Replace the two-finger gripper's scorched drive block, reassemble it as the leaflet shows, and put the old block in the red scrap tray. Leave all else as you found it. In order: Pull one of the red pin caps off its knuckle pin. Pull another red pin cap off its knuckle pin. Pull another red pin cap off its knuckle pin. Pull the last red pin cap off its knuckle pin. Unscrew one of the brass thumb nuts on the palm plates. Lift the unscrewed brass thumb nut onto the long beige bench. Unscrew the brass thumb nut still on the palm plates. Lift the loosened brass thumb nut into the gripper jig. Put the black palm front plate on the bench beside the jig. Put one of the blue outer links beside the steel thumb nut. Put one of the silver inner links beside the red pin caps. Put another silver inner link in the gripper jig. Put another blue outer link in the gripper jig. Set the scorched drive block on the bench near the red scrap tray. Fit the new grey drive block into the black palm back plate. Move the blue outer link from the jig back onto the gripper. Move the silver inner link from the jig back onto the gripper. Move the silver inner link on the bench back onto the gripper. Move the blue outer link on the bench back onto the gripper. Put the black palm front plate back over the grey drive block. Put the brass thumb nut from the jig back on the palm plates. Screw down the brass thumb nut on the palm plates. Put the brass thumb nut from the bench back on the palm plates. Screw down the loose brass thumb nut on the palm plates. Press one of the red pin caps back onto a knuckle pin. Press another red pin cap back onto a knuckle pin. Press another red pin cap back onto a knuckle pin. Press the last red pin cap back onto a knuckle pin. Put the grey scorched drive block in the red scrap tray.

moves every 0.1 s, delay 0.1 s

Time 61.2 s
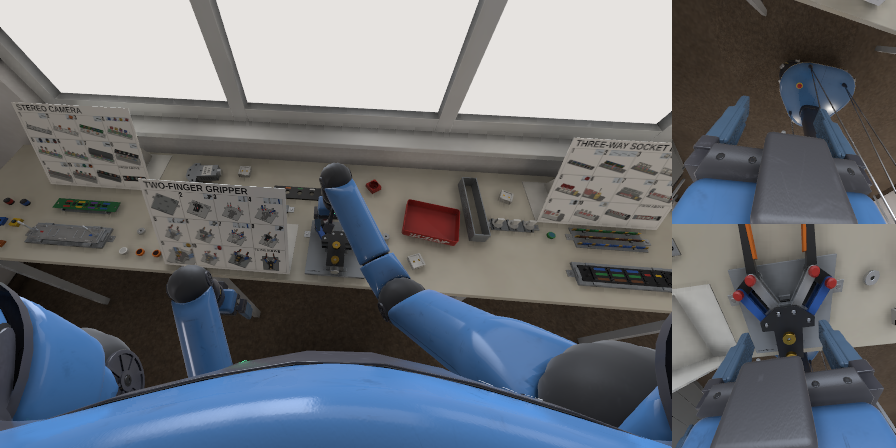C559 R499689360501600500600499499094e533641289 L430690294500600500600500499094e457650221

hold
R500497500 L500497500
R500491500e500491500 L500491500e500491500
R500486500e500485500 L500486500e500484499
R500487500e500485500 L500487500e500485499
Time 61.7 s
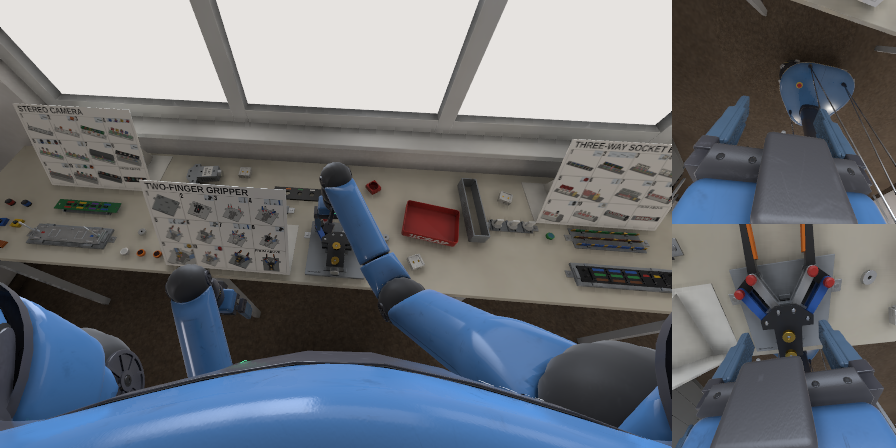C559 R499689360501600500600499499094e534642289 L430689294500600500600500499094e457652221

R500493499e500493500 L500494499e500493500
hold
R500500500
hold
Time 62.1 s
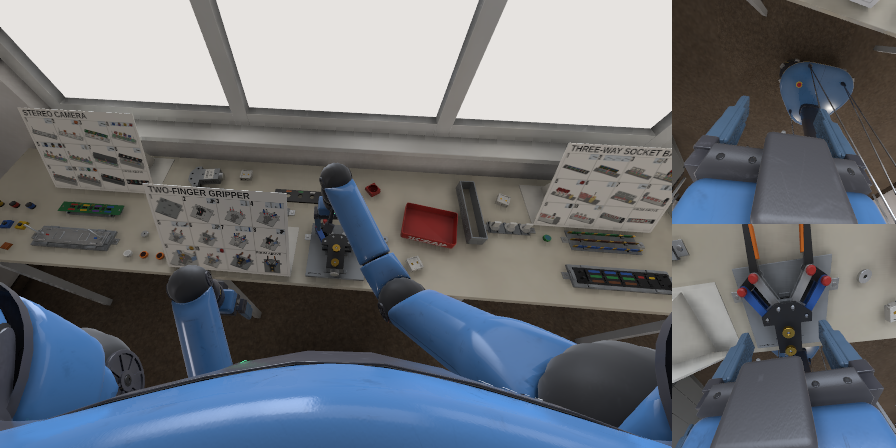C559 R499689360501600500600499499094e533641289 L430690294500600500600500499094e457650221

L500499500
R500499500500500500460 L501499500500500500460
R502496498501495500460 L507502504501501500460
R504491497501488500460 L514505509503502500460
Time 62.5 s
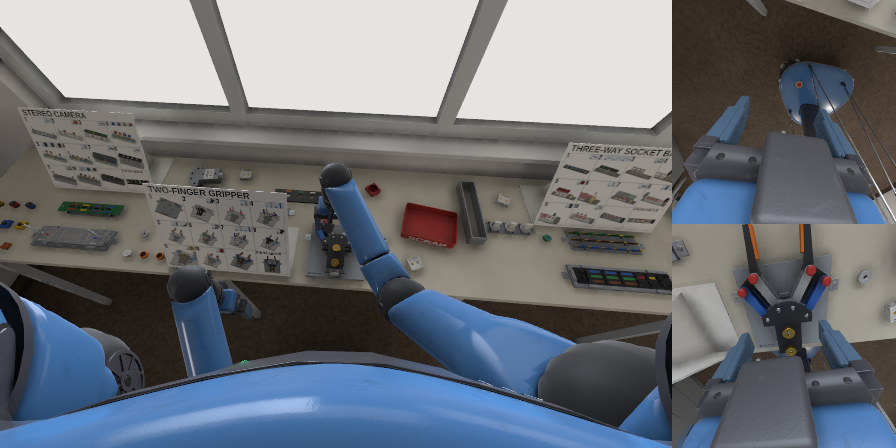C559 R499689360501600500600499500094e533641289 L431690294500600500600500499094e457650221

R508491494502479500460 L525510515506505500500
R511494491503471501460 L535514523509508499460
R514496490504463502462 L544515530513511498460
R516496490505457502500 L551513535516514497460
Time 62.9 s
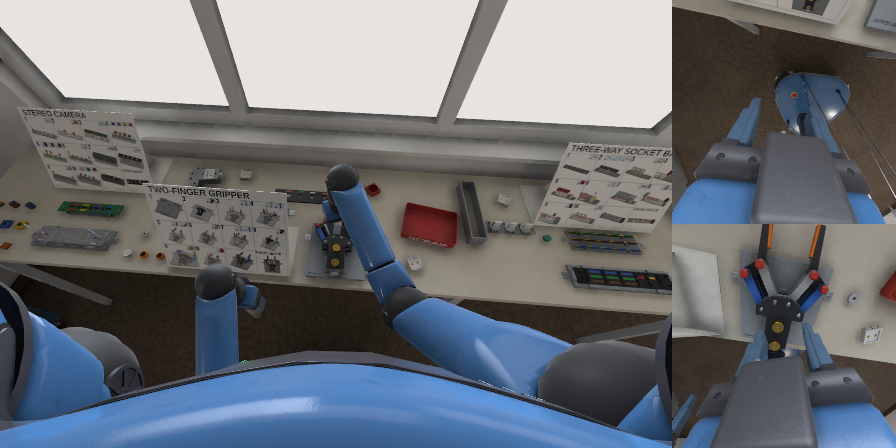C559 R503686357499600504593500537044e536644285 L443695303501599510599500489057e451650218

R517498489504455503500 L551508535517515496460
R517501487503455503500 L547503533517515494465
R518502486503455504500 L543500527516514494500
R518501485502457505500 L541498522515513494500
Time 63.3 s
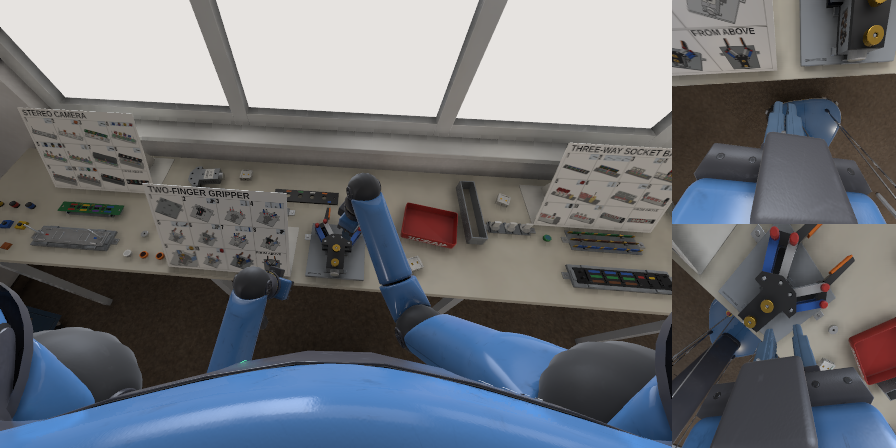C559 R511685352489599507549499587026e542648278 L464698317511594533595500467000e442650220

R515499487501467504500 L543498516514514493500
R511499491501479502500 L545498511514514492500
R506500494500490500500 L550497506515515490500
R502500498500497500500 L555496501515516489500
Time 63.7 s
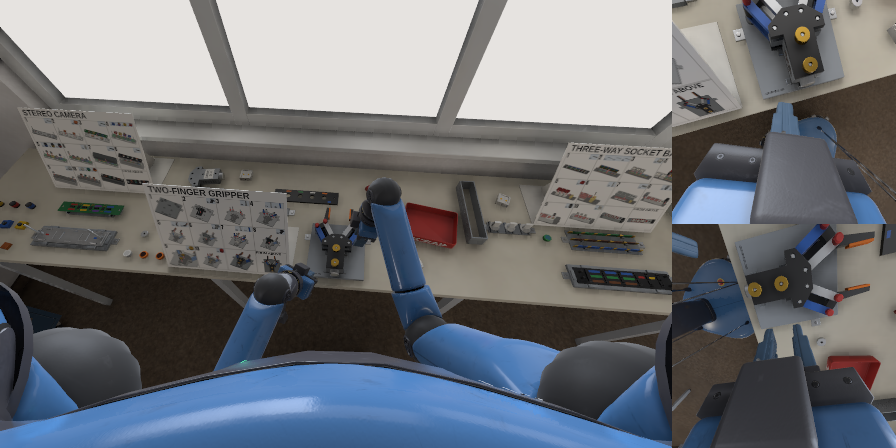C559 R517686348482598502507499600026e547650273 L484698324529583548586500449000e437651222

L559496498515516489500
L562496497514515488500
L559497494511514488500
L551497493509512490500
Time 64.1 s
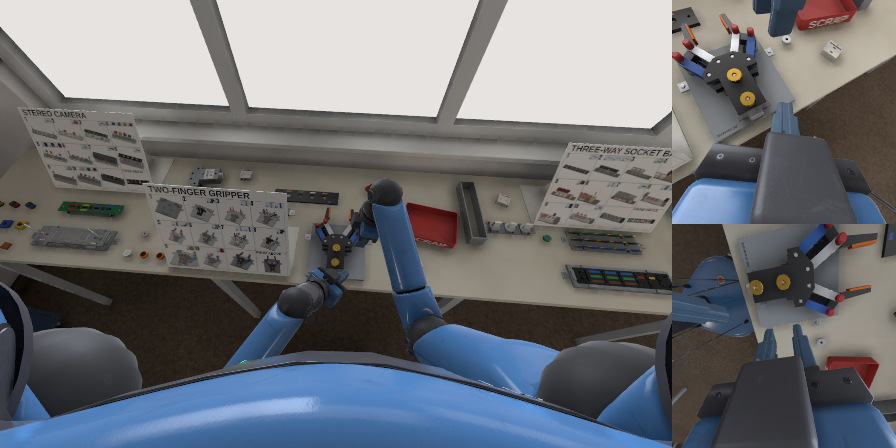C559 R517685348482598502506499600026e547651273 L510696323553566554572500430000e432651226

L542496493507509493500
L533496494505506495500
L524498496503504496500
L516500497501502497500
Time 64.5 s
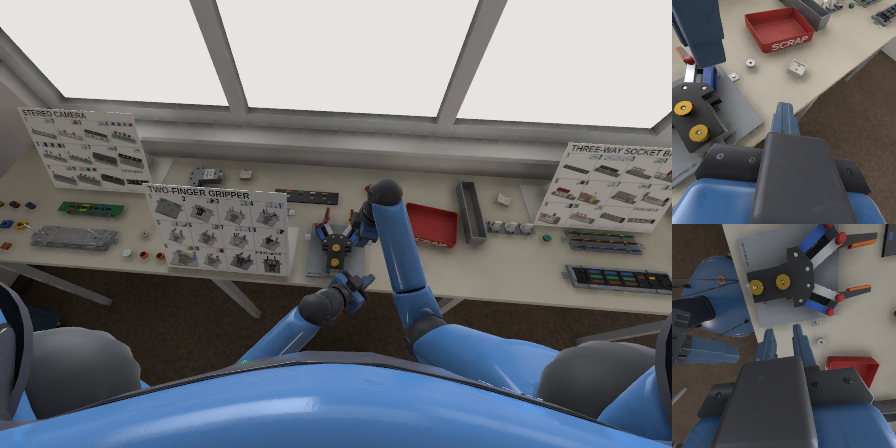C559 R517686348482598502506499600026e547651273 L527695320565555553563501422000e432653233

L508500498
hold
hold
hold
B503505500
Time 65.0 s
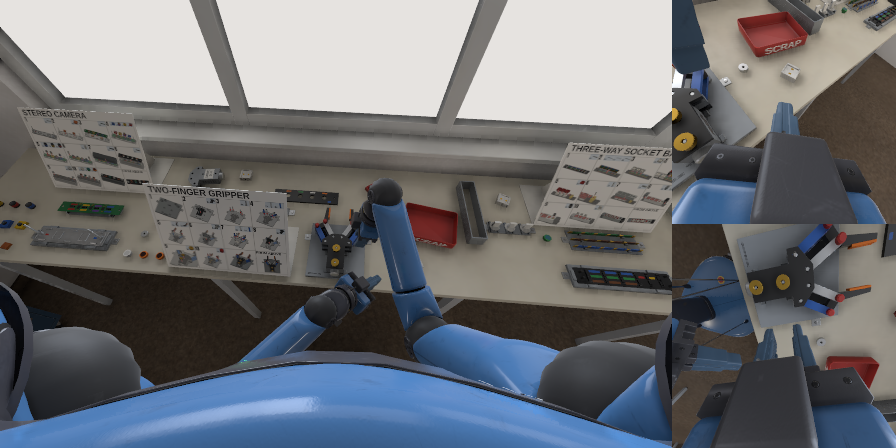C559 R517686348482598502506499600026e547651273 L530695320566553553562500422000e433653235

B510516499
L499500501 B517529499
R495501503 L496501503500501499500 B523539499
B527546498
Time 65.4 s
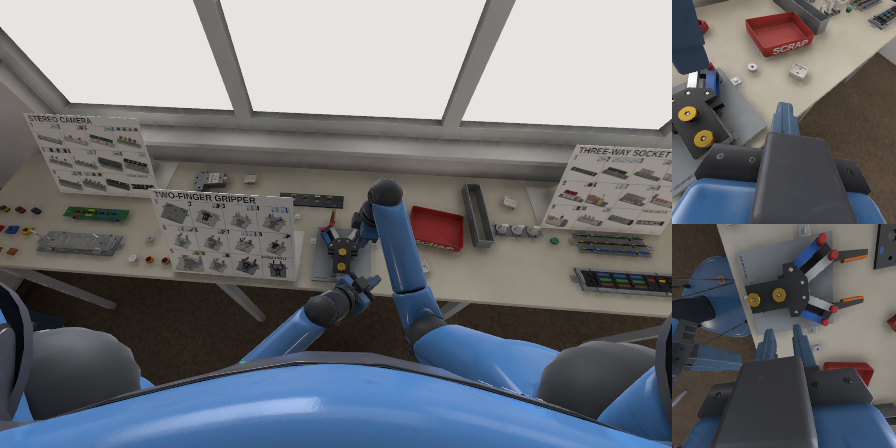C558 R516685348482598503506499600026e547651273 L529695321566554553562501422000e433653235

L496500502 B529548498
B528546498
B524539498
B518530499
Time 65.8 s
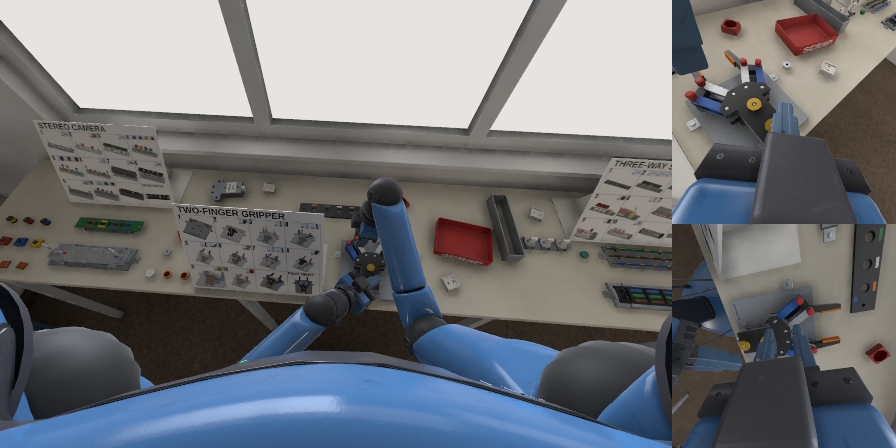C559 R518686347483598502506499600026e551651270 L531695319567553552562500421000e438653232

B510518499
hold
hold
hold
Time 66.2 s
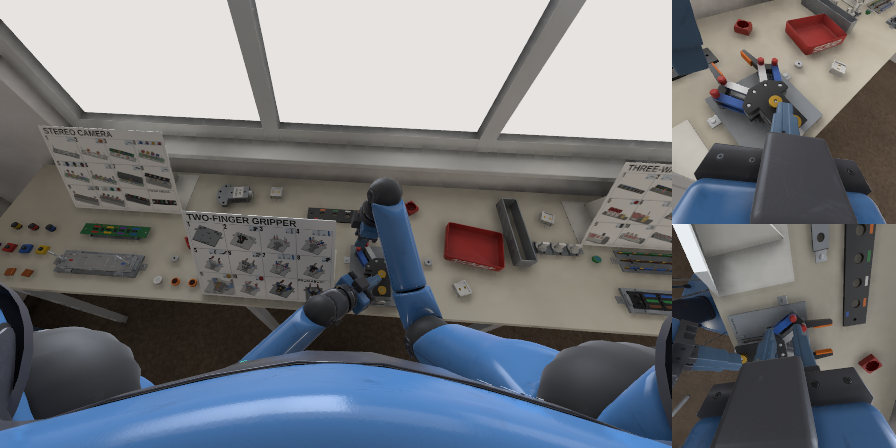C559 R517686347483598502506499600026e548651272 L531695320567553552561500421000e435653234

hold
hold
hold
hold
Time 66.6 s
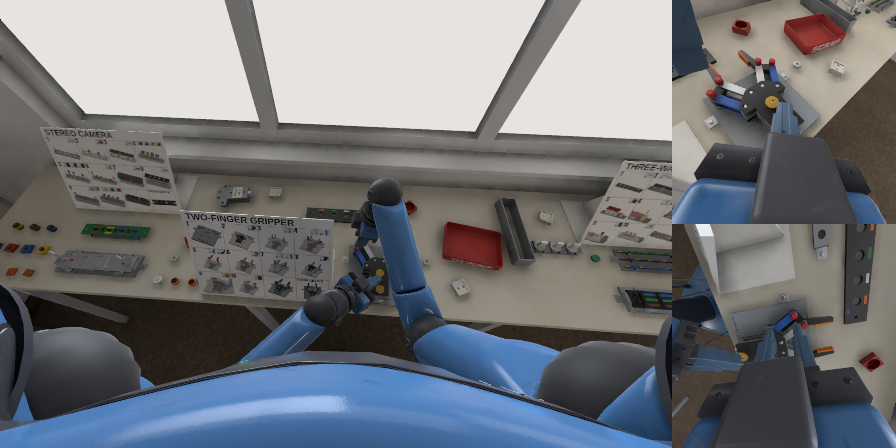C559 R517685348482598502506499600026e547651273 L530695320567553552562500421000e433653235

hold
hold
hold
R501509502500500496500 L500500506
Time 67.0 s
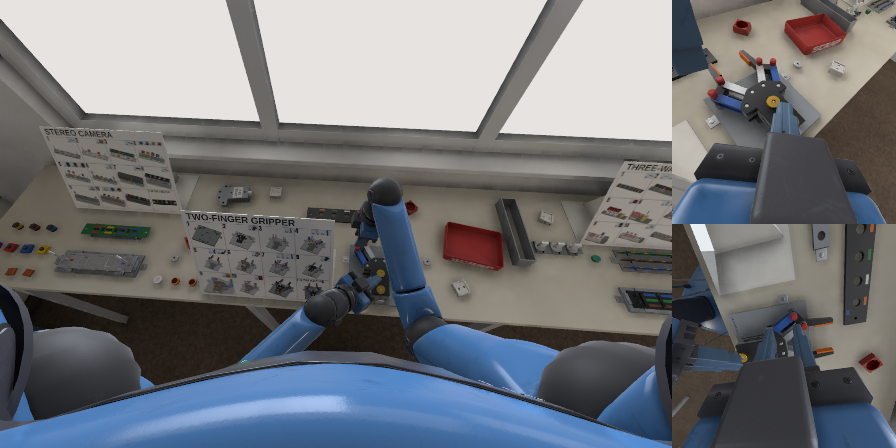C559 R517685348482598502506499600026e547651273 L530695320567553552562500421000e433653235

R501520505499500492500 L498501512500499500500
R501525508499500489500 L498501512
R502526509499499488500 L499500509
R502520507500499492500 L500500505
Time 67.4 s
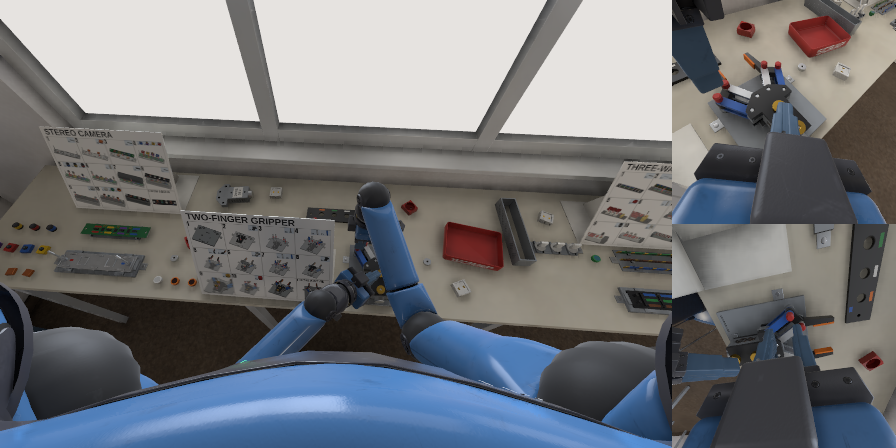C559 R518694350495600501506499600026e546650274 L530695324566553553562500422000e436653236

R501512504
R501505502
L500499500
hold
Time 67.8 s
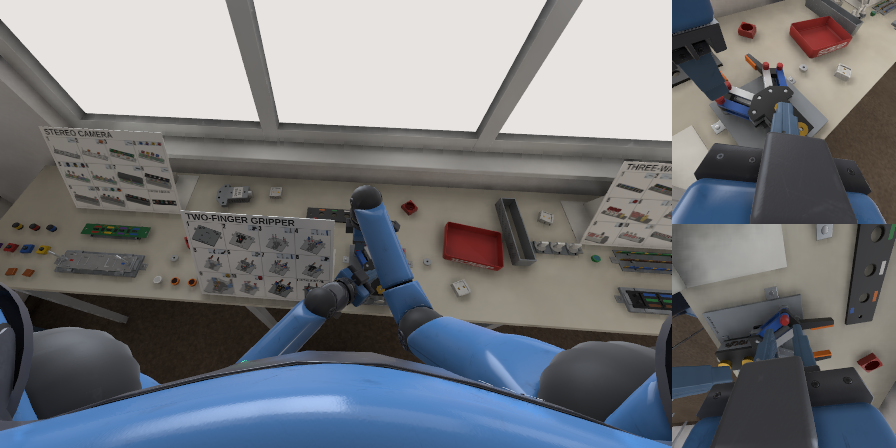C559 R518699352500600501505499600026e544649276 L530696325566553553562500422000e436654236

hold
hold
hold
R499505500 L506501504
R497511501499500500500 L511503508
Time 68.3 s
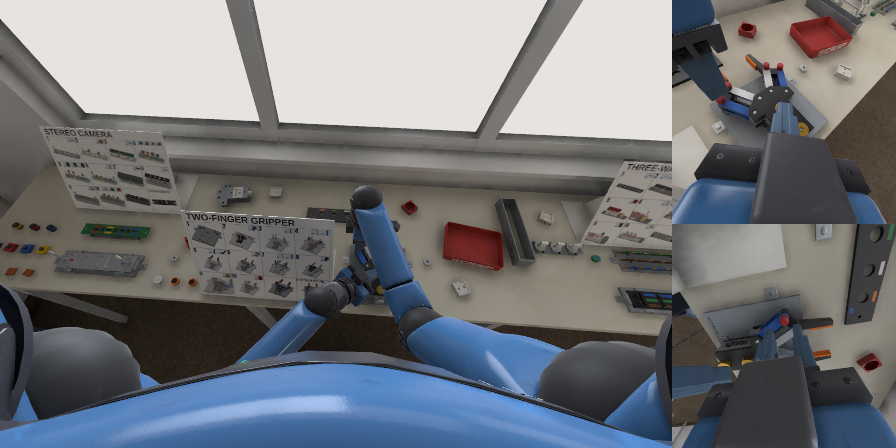C559 R518699352500600501505499600026e544649276 L530695325566553553562500422000e437654236

R498515501 L512505509
R499516502 L509507508
R500514501 L506509506
R500511500 L504510504
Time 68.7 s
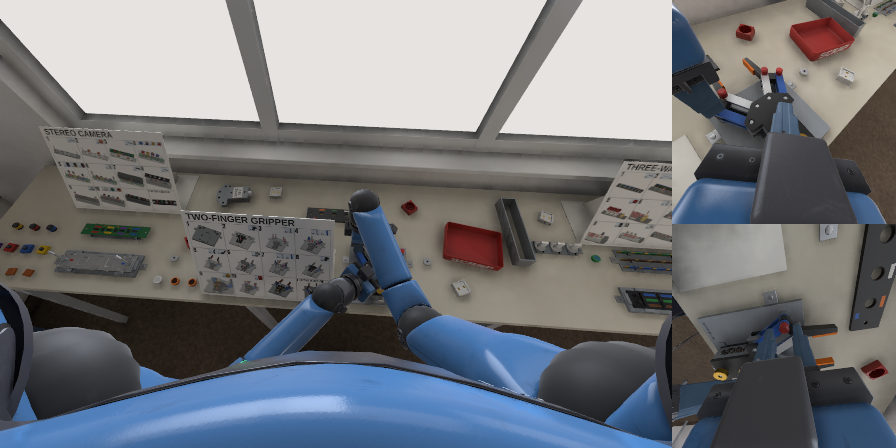C559 R517705352500600500505500600026e543649277 L534698329566553553562500422000e440654241

R500509499 L501510501
R500507499500501500483 L499510499
R500504500 L500510499
L500509500
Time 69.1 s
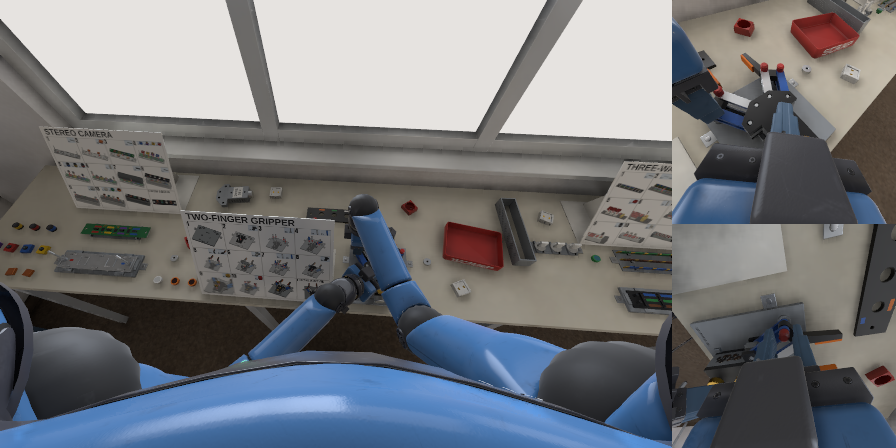C559 R517710352500600500506500600026e544649277 L535702330566553553562500422000e442655242

L499510499
hold
L499509500498500502500
hold
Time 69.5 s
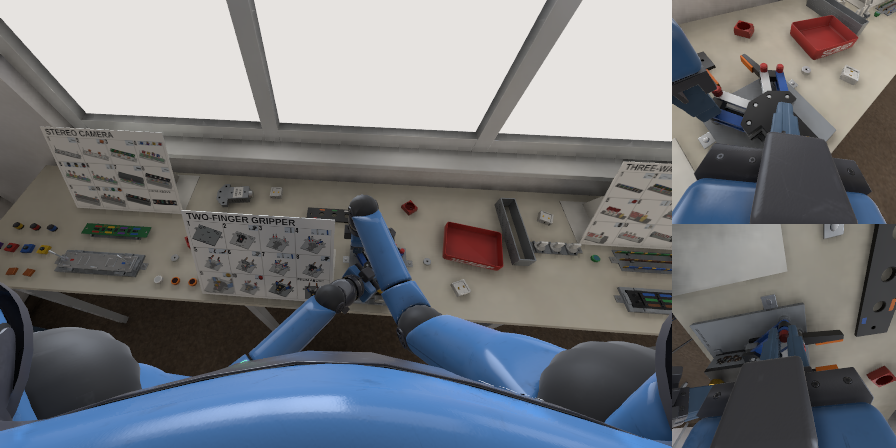C559 R517710353500600500506500600014e544649278 L536702331567551554562500422000e442655243

R500501501500500500495
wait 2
R501496500
R502491500
R502489501
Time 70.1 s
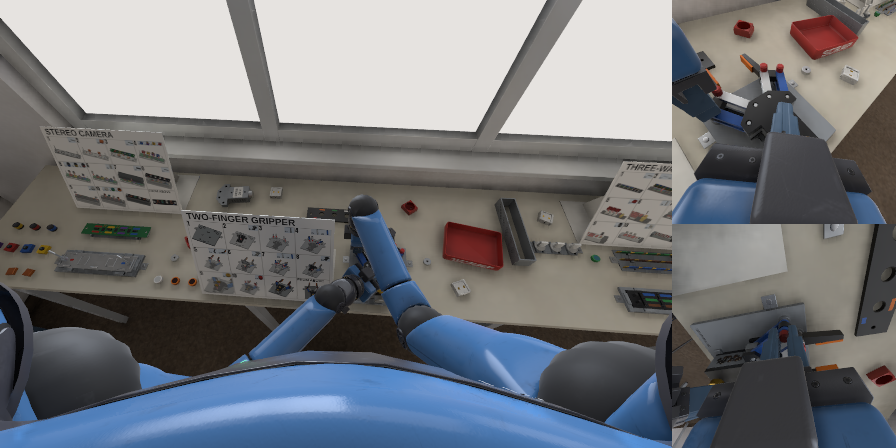C559 R517709353500600501506499600014e544649277 L536702330567551553562500422000e442655243

R501492500
R500496501
hold
hold
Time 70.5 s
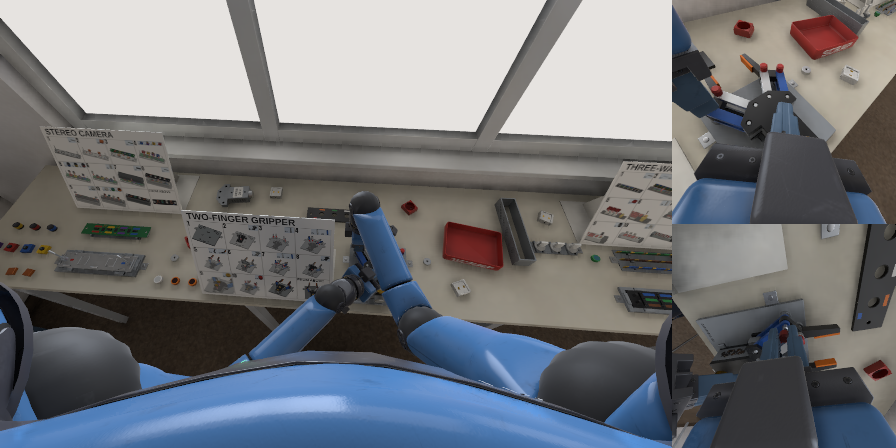C559 R518706353500600501506499600014e544649277 L536702331567551553562500422000e442655243

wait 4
R500500502
hold
R500501502
hold
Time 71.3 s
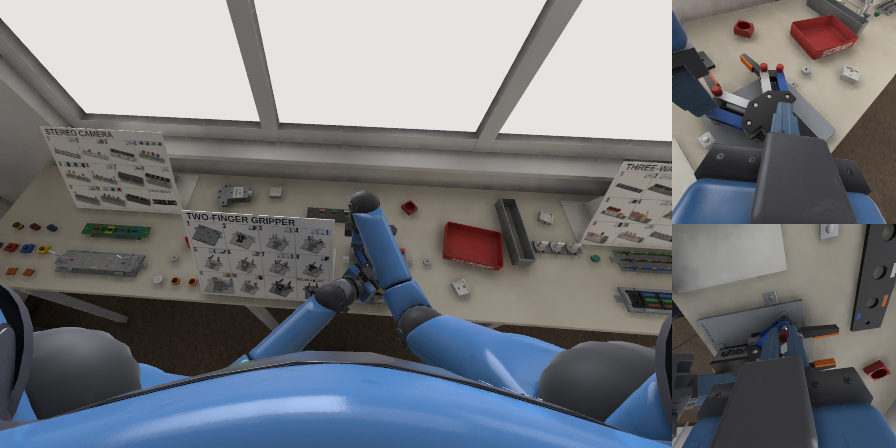C559 R517706353500600500506500600014e544649278 L536702330567551553562500422000e442655243

hold
R503494503500506500500
R506489505500514500500
R512491508500524500500
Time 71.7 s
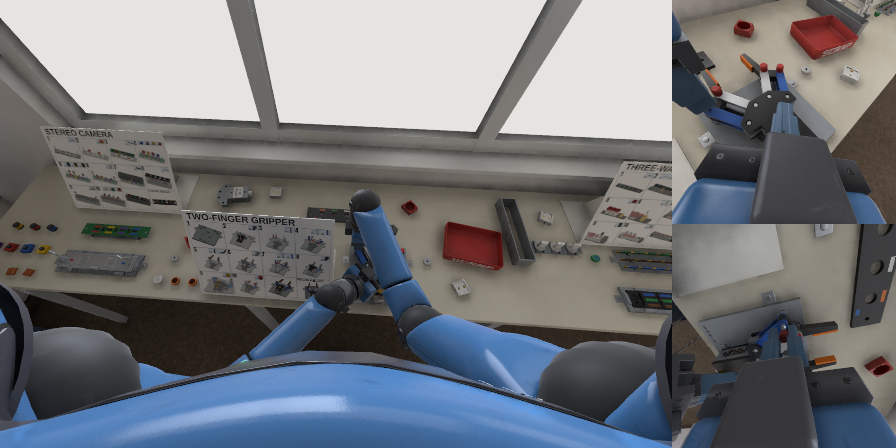C559 R518704353500600501513499599014e544649278 L536702330567551553562500422000e442655243

R517495511500532500500
R517498513500534500500
R511501514500532500500
R502501516500534500500
